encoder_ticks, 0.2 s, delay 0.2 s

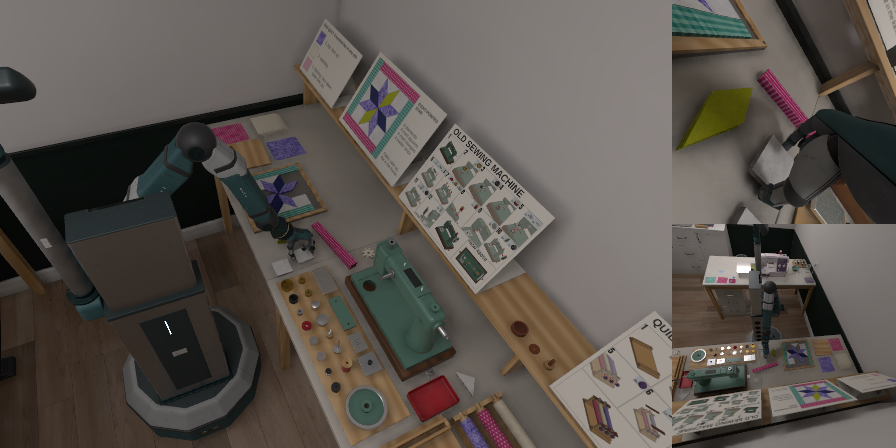R joints 102 34 126 -19 -21, -43 -485 17, -23 -2 -97, 8 -100 0, 36, tips 15 12 124, 15 82 125, 7 44 70. Torso joints 558. Base. Camera -906 -142 1247, 58 -31 -75, -40 -91 7
3211,2430,3482,1836,1804,36,15,12,124,15,82,125,7,44,70,558,0,0,2048

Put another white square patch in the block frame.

3206,2367,3493,1889,1808,22,15,15,124,15,79,125,7,43,70,558,0,0,2048
